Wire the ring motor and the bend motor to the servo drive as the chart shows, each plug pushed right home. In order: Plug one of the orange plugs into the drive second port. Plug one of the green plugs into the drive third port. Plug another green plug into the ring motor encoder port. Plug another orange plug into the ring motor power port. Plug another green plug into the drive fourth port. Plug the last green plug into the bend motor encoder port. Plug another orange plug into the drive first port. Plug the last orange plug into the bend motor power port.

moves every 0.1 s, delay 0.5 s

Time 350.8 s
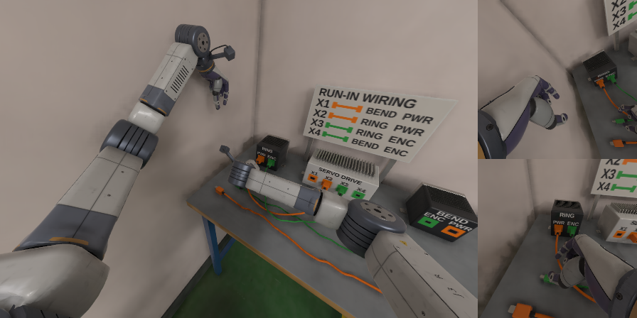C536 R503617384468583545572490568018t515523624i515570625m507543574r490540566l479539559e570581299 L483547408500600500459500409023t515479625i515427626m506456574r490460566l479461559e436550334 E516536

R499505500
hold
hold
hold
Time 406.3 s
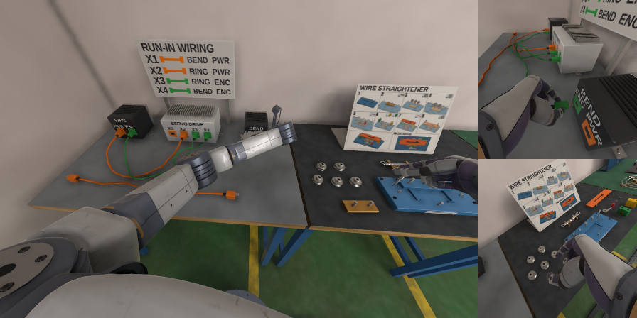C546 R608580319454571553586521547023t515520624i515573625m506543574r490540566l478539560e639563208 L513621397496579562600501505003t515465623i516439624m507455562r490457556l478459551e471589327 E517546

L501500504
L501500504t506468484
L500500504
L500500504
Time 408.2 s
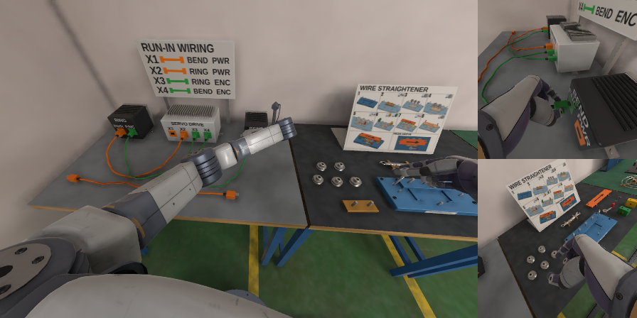C546 R608580319454571553586521547023t515520624i515573625m506543574r490540566l478539560e639563208 L514621401497580560600500505003t515465623i516439624m507455562r490457556l478459551e474586327 E517546

L501501510
L501501509
L501501508
L500501509
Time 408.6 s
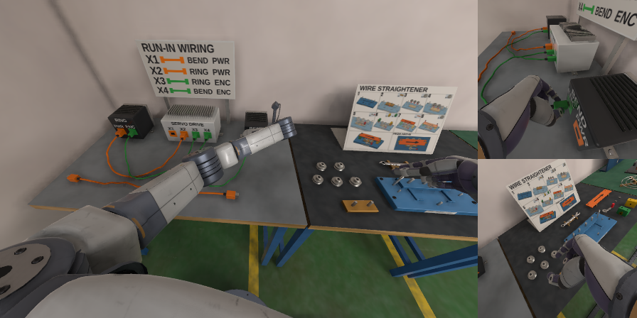C546 R608580320454571553586521547023t515520624i515573625m506543574r490540566l478539560e639563208 L514620402496580560600500505003t514465623i516439624m507455562r490457556l478459551e475586328 E517546

hold
L500501510t506468484
hold
hold
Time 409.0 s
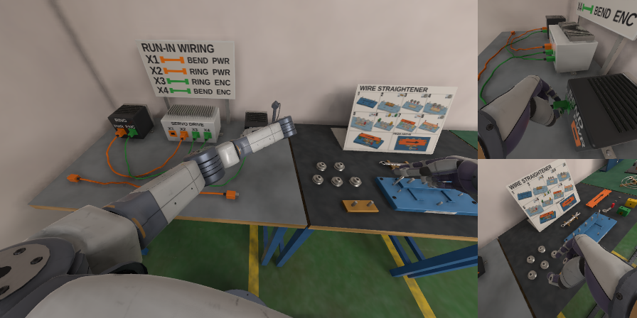C546 R608580320454571553586521547023t515520624i515573625m506543574r490540566l478539560e639563208 L514621404496580560600500506003t514464623i515438624m507455562r490457556l478459551e476585327 E517546

hold
hold
hold
hold
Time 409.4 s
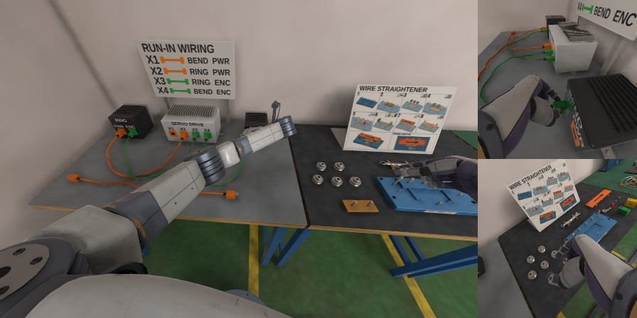C546 R608580320454571553586521547023t515520624i515573625m506543574r490540566l478539560e639563209 L514620404496580560600500506002t512464622i515438624m507455562r490457556l478459551e477584328 E517546

L500501506
L500501504
L500501502
L500501501
L500501500
L500500499
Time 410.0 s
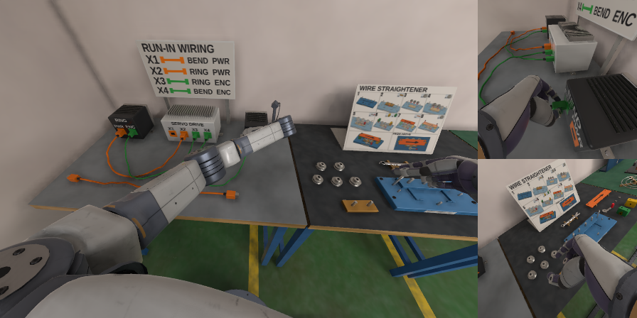C546 R608580320454571553586521547023t515520624i515573625m506543574r490540566l478539560e639563208 L514620404496580560600500506002t511464622i515438624m507455562r490457556l478459551e477584328 E517546

L500500498
L500501498
hold
hold
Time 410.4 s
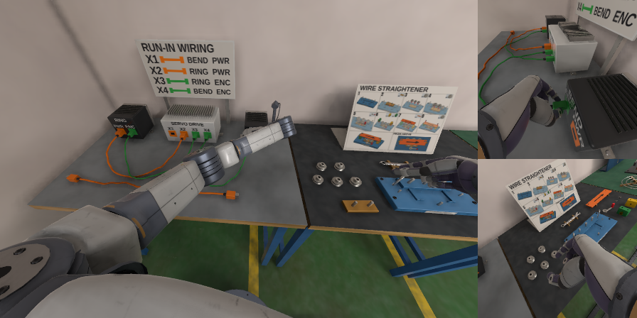C546 R608580319454571553586521547023t515520624i515573625m506543574r490540566l478539560e639563208 L514620403497580560600500505003t512464622i516438624m507455562r490457556l478459551e476585327 E517546

hold
hold
hold
hold
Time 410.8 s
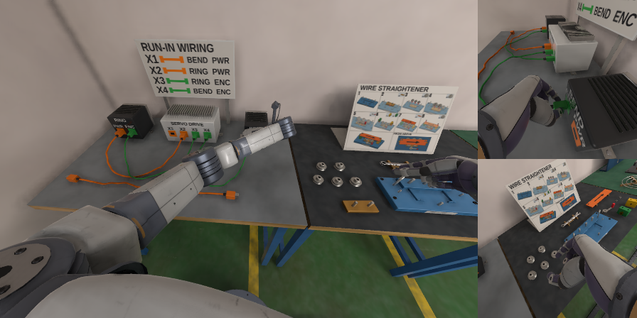C546 R608580319454571553586521547023t515520624i515573625m506543574r490540566l478539560e639563207 L514621403497580560600500505003t513464623i516438624m507455562r490457556l478459551e475586327 E517546

hold
Lt502483494i503518494
L500500500t499500500i500501500
Lt500502500i500498500
Lt500504500i499496500
Lt501509500i500493500m500501503r500501502l500501501
Lt502510501i499492500m500501507r500503503l501503503
Li499497500m500501508r500502506l501502505
Lt501503501m500500506r500501504
Lm499500505
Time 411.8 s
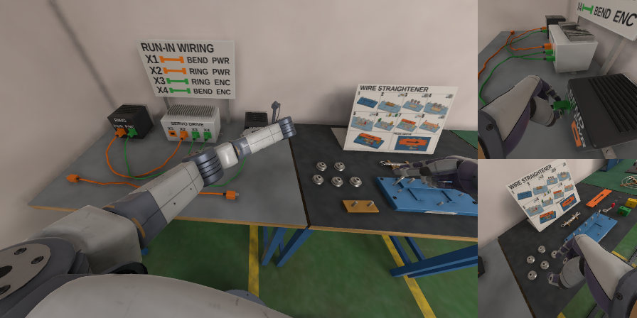C546 R608580319454571553586521547023t515520624i515573625m506543574r490540566l478539560e639563208 L514621403497580560600500505006t513466623i516436625m507455562r490457556l478459551e475586327 E517546

L500496499500501500500m499500502r500500502l500499503e497496503
L500489497500502500500m500500502
L499484495500504500500i500500501r500500502l500500503
L498483493500506500500r500500502
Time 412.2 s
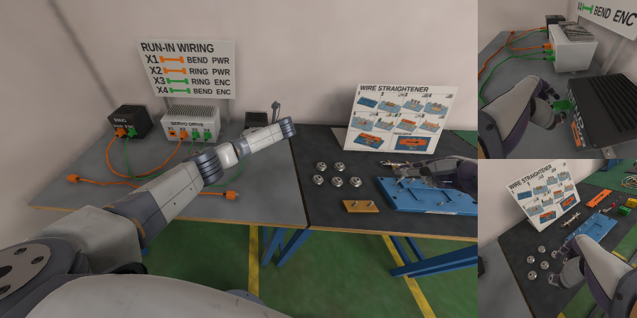C546 R608580319454571553586521547023t515520624i515573625m506543574r490540566l478539560e639563208 L514621403497580560600500505019t514476624i515429625m507457569r490460559l479461554e475586327 E517546

L497483492500510501500r500500502
L496485490501513501500r500500502
L495489489501515500500t501501500i500500499
L494491488501516500500
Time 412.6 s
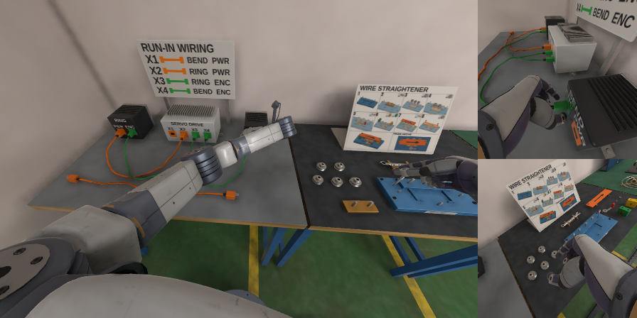C546 R608580319454571553586521547023t515520624i515573625m506543574r490540566l478539560e639563207 L514619402498580560600500504019t515477624i515430625m506457573r490460563l479460558e474585328 E517546

L493493487501517501500t500501500
L493495486501517501500i500499500e464502502
L492496485500517501500
L492498484500517500500
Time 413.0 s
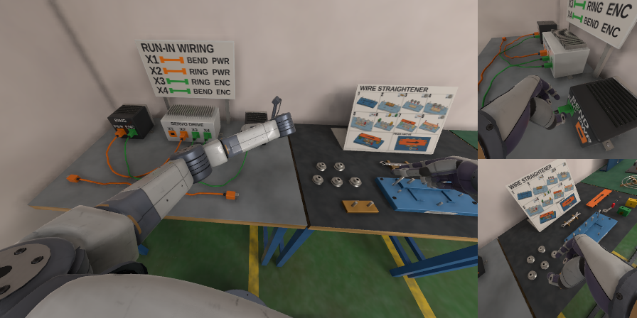C546 R608580319454571553586521547023t515520624i515573625m506543574r490540566l478539560e639563207 L513612399505579561600501491019t515477624i515429626m507457574r490460565l479461559e464586330 E517546

L492499482500517500500
L492499481501517501500
L491498480501517501500
L491499478501517501500
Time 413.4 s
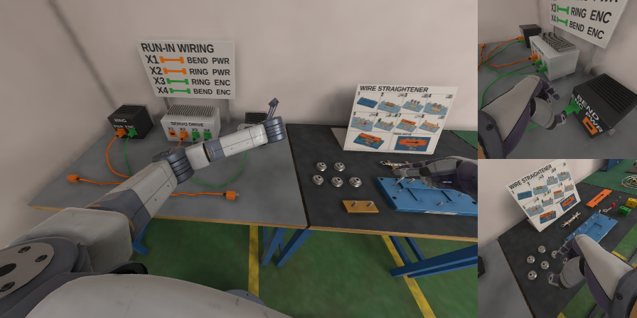C546 R608580319454571553586521547023t515520624i515573625m506543574r490540566l478539560e639563207 L511609394518578559595502468020t515478624i515429625m507457574r490460566l479461559e450588330 E517546

L490499477500517500500t500501500i500499500e464497492
L490499476500517500500
L490499475500517500500
L491499474501517500500
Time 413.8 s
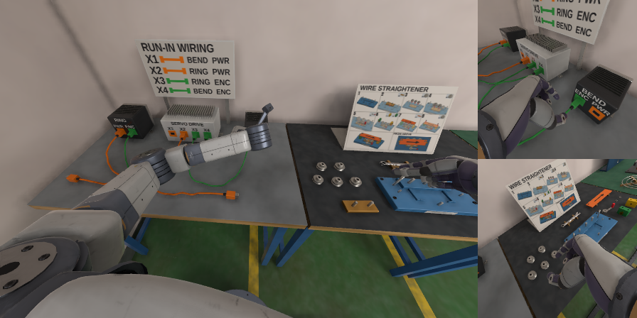C546 R608580319454571553586521547023t515520624i515573625m506543574r490540566l478539560e639563207 L508608386531578554584503446020t515478624i515429625m507457574r490460566l479461559e436589329 E517546

L490499474501517501500e465492486
L489500474501517501500
L489501473500517500500
L489503472500517500500
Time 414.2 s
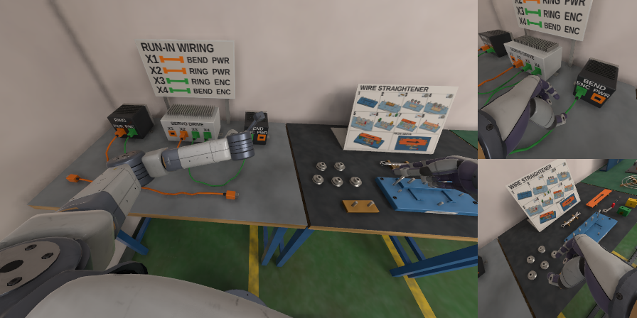C546 R608580319454571553586521547023t515520624i515573625m506543574r490540566l478539560e639563208 L505607377543578545569504428021t515478624i515428625m507457574r490460566l479461559e422588326 E517546

L489506471501516500500t500501500i500499500
L489511468501516501500e466487477
L488514466500517501500
L488516467500517500500
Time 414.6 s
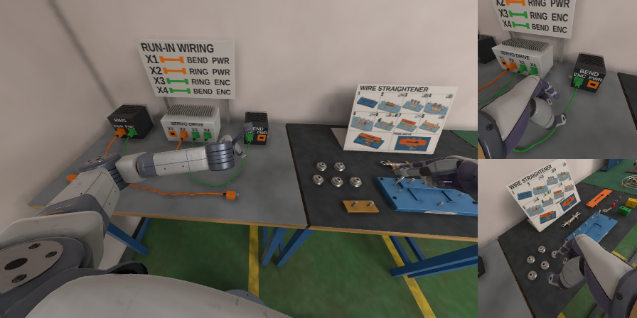C546 R608580319454571553586521547023t515520624i515573625m506543574r490540566l478539560e639563207 L501607366551578535550506414021t515478624i515428625m507457574r490460566l479461559e407586320 E517546

L490518470500515500500
L492517473501512500500
L494515478500508500500
L496514481500504500500
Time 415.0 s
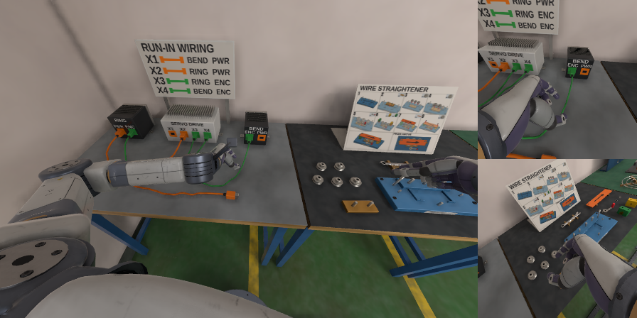C546 R608580319454571553586521547023t515520624i515573625m506543574r490540566l478539560e639563207 L497610353558578523529507405022t515479624i515427625m507457574r490460566l479461559e394583311 E517546

L498512485t500501500
L498510488
L499507492
L499503496
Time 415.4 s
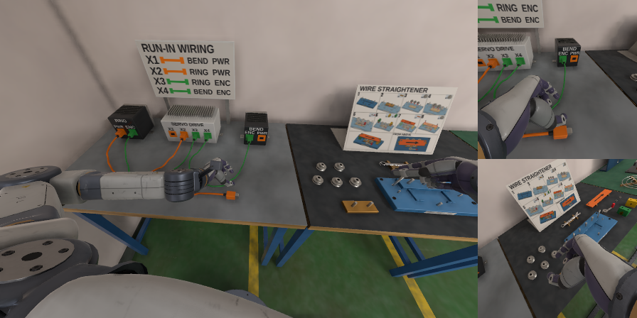C546 R608581319454571553586521547023t515520624i515573625m506543574r490540566l478539560e639563207 L493617340561578512509508401023t515479624i515427625m507457574r490460566l479461559e383578302 E517546

hold
L500500500
hold
hold
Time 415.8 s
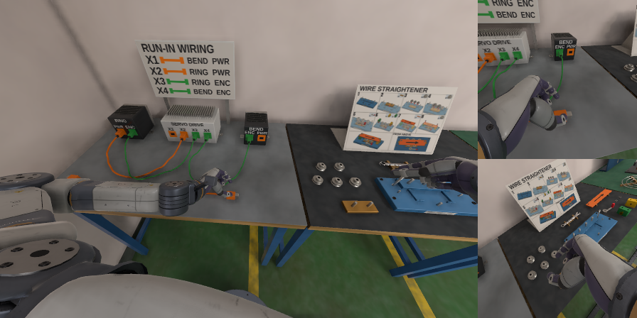C546 R608581319454571553586521547023t515520624i515573625m506543574r490540566l478539560e639563207 L492622333561578510505508400023t515480624i515427625m507457574r490460566l479461559e381579298 E517546

hold
L500501500
L500503500
L500505500
L500506500
L499506500
L499506500
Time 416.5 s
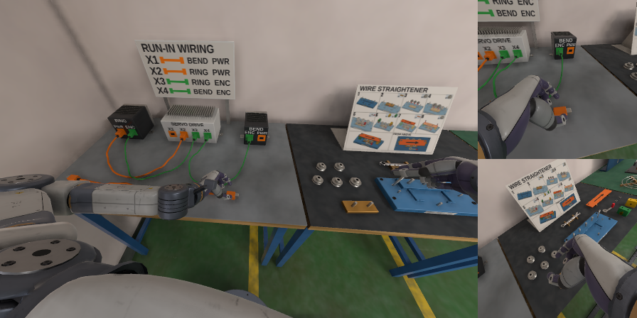C546 R608581319454571553586521547023t515520624i515573625m506543574r490540566l478539560e639563207 L492623332561578510505508400023t515480624i515427625m507457574r490460566l479461559e380580298 E517546

L500506500
L500506500
L500507500
L499507499
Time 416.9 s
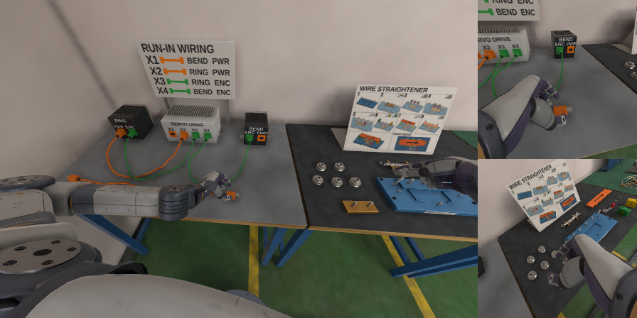C546 R608581319454571553586521547023t515520624i515573625m506543574r490540566l478539560e639563207 L492624332561578510505508400023t515480624i515427625m507457574r490460566l479461559e381580297 E517546

L499506499
L499506499
L500506500
L500506500
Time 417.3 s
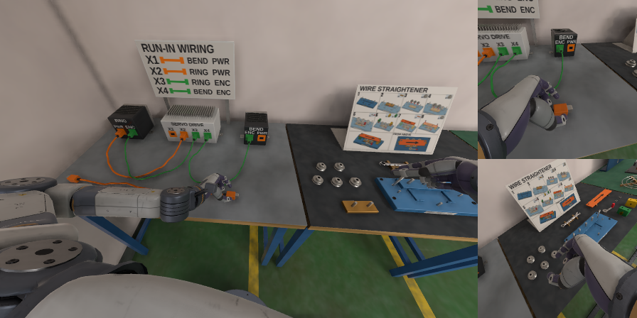C546 R608581319454571553586521547023t515520624i515573625m506543574r490540566l478539560e639563207 L491627332561578510505508400023t515480624i515427625m507457574r490460566l479461559e381581297 E517546

hold
hold
hold
Lt500495500i499504500
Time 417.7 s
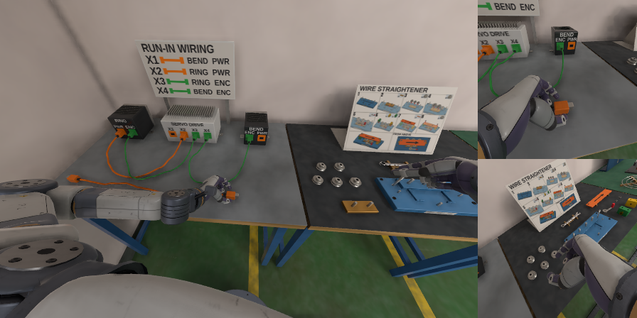C546 R608581319454571553586521547023t515520624i515573625m506543574r490540566l478539560e639563207 L491630332561578510505508400023t515480624i515427625m507457574r490460566l479461559e381582296 E517546

hold
Li500504500
Lt500496500i500505500
Li500505500
Lt500496500i500505500
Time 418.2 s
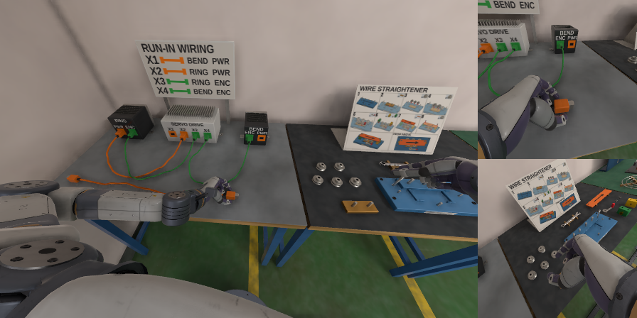C546 R608581319454571553586521547023t515520624i515573625m506543574r490540566l478539560e639563207 L491631332561578510505508400023t515480624i515427625m507457574r490460566l479461559e381583296 E517546

Lt500496500i500505500
Lt500496500i500503500
Lt501492498i502509497
Lt502478492i504523491m500500497r500500497l500500498
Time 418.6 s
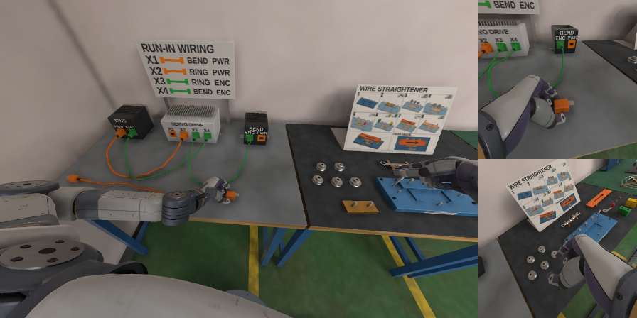C546 R608581319454571553586521547023t515520624i515573625m506543574r490540566l478539560e639563207 L491631332561578510505508400016t515475624i515432625m507457574r490460566l479461559e381583296 E517546

Lt504465484i507534483
Lt505463483i507534482m500500497r500500497l501500497
Li507535482m500500497r500500497
Lt504464483m500500497l501499498
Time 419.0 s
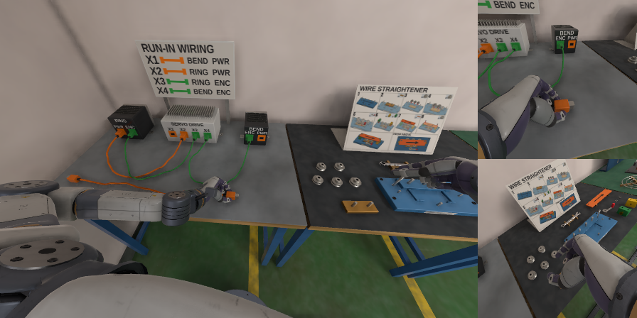C546 R608581319454571553586521547023t515520624i515573625m506543574r490540566l478539560e639563207 L491631332561578510505508400011t515472625i515435626m507457574r490460566l479461559e381583296 E517546

Lm500500497r500500497l500500498
Lm500500497l500500498
Lm500500497r500499497l500500498
hold
L500496500m500500497r500499498l500499498
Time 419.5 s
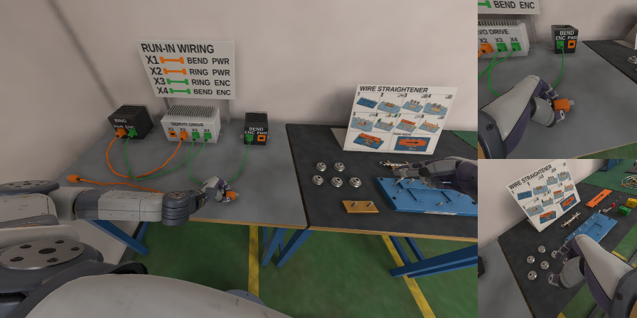C546 R608581319454571553586521547023t515520624i515573625m506543574r490540566l478539560e639563207 L491631332561578510505508400008t515470624i515437625m507456570r490460562l479461556e381583296 E517546

L501490501e500495505
L501483502
L502477504m500499499r500499499l500499499
L505473508499499500500
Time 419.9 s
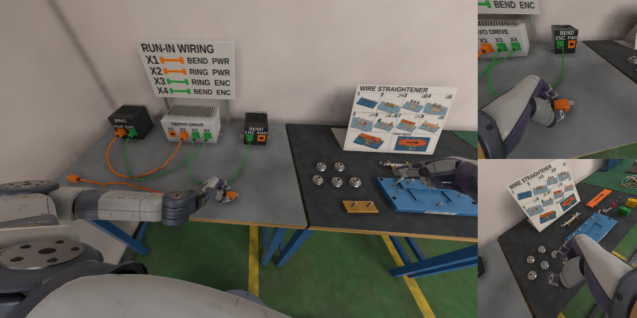C546 R608581319454571553586521547023t515520624i515573625m506543574r490540566l478539560e639563207 L491631332561578510505508400008t515469624i516437625m507456566r490459559l479460553e381583296 E517546

L508471514499498499500
L510470518498498498500
L510470522
L508470523498499498500
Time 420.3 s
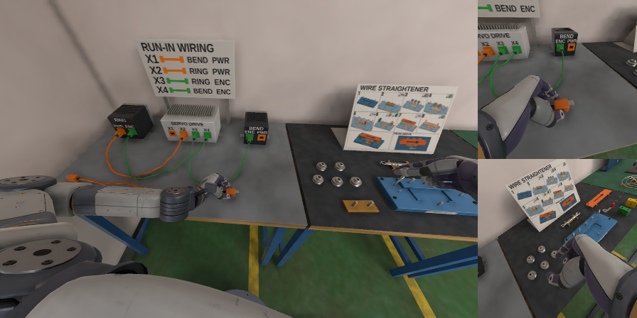C546 R608580319454571553586521547023t515520624i515573625m506543574r490540566l478539560e639563208 L491626332561578510505508400008t515469624i516437625m507456563r490459557l479459552e381580297 E517546

L506470522498498498500e507488513
L502468521497497497500
L497466522495495496500
L491464522494494495500
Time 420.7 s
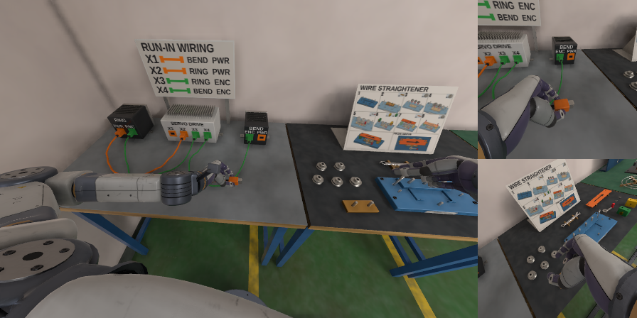C546 R608580319454571553586521547023t515520624i515573625m506543574r490540566l478539560e639563208 L494614338562578509508506400008t515469624i516437625m507455563r490458556l478458551e383578302 E517546

L488462521494494495500
L485465518494495495500
L483470517494495495500
L481478516493494494500
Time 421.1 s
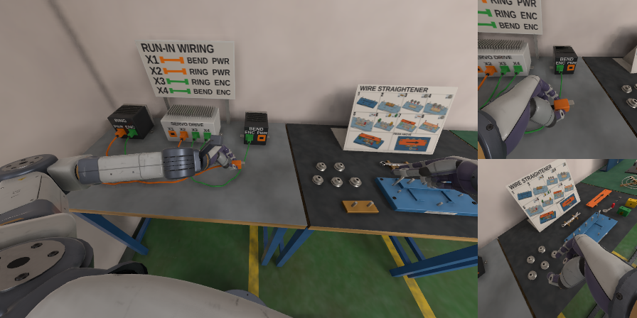C546 R608580319454571553586521547023t515520624i515573625m506543574r490540566l478539560e639563207 L496602347565576509511502401008t515469624i516437625m507455563r490458556l478458551e385574307 E517546

L481487514492493493500
L480493514491492492500
L478495514491491492500
L475497512490490492500
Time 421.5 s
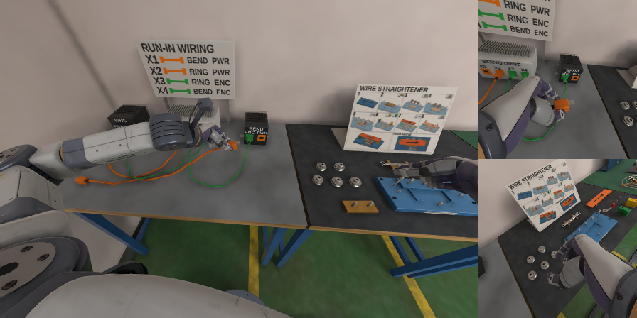C546 R608580319454571553586521547023t515520624i515573625m506543574r490540566l478539560e639563207 L491587355569572507519492402008t515469624i516437625m507455563r490458556l478458551e384568307 E517546

L472498512490490491500
L470500511489491491500
L469500511489491491500
L469500510490491491500
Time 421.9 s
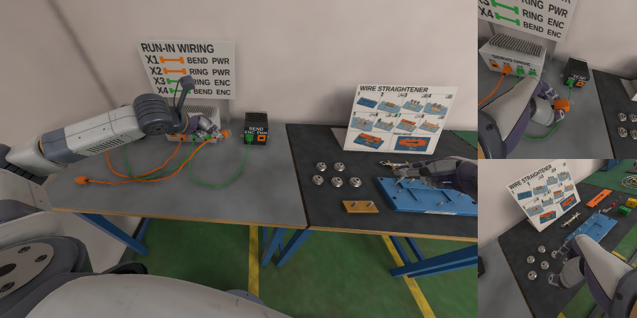C546 R608580319454571553586521547023t515520624i515573625m506543574r490540566l478539560e639563207 L484582361576565507527478406008t515469624i516437625m507455563r490458556l478458551e380564303 E517546

L468501508490491492500
L471501506491492493500
L474501505493493494500
L480501504494495495500
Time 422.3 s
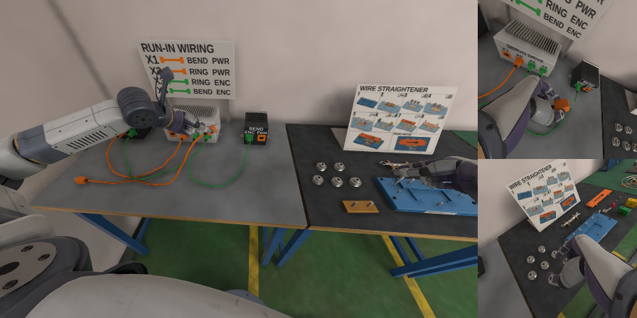C546 R608580319454571553586521547023t515520624i515573625m506543574r490540566l478539560e639563207 L473581366582556508535461415008t515469624i516437625m507455563r490458556l478458551e375561296 E517546

L484500503495496497500
L490499502497497498500t506464483r499499499
L495499501
L499500500
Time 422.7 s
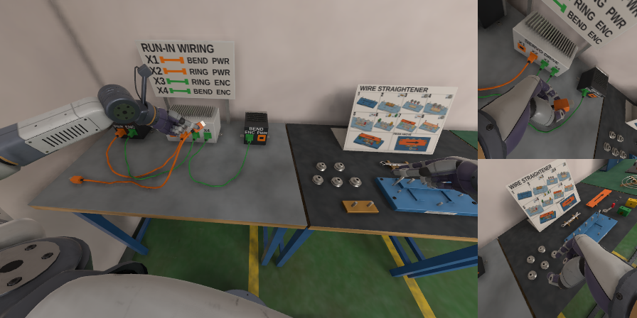C546 R608580319454571553586521547023t515520624i515573625m506543574r490540566l478539560e639563207 L461581370587548512540446426008t515469624i516437625m507455563r490458556l478458551e370556288 E517546

hold
hold
hold
hold
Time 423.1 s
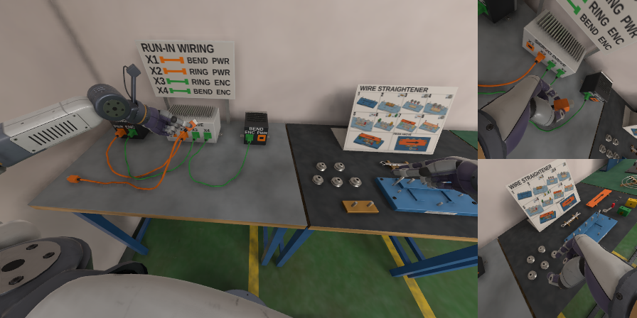C546 R608580319454571553586521547023t515520624i515573625m506543574r490540566l478539560e639563207 L455580371588545514541440431008t516469624i516437625m507455563r490457556l478458551e369554284 E517546

L500500499
L500501499
hold
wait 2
Lt503464483
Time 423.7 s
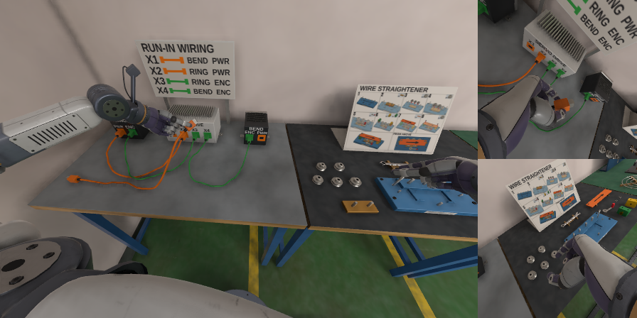C546 R608580319454571553586521547023t515520624i515573625m506543574r490540566l478539560e639563207 L455581371588545514541441431008t517469624i516437625m507455563r490457556l478458551e369554284 E517546

hold
L499500501499500499500
L496500502497498498500
L493500504496496496500
L489501505494495495500
L485503507492494493500
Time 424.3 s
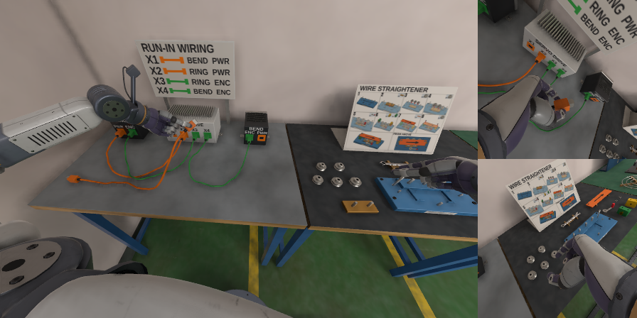C546 R608580319454571553586521547023t515520624i515573625m506543574r490540566l478539560e639563207 L455581370588545514541441431008t517469624i516437625m507455563r490457556l478458551e369554283 E517546

L483505507491492492500
L482508508490491491500
L481509509489491491500
L481511509489491491500
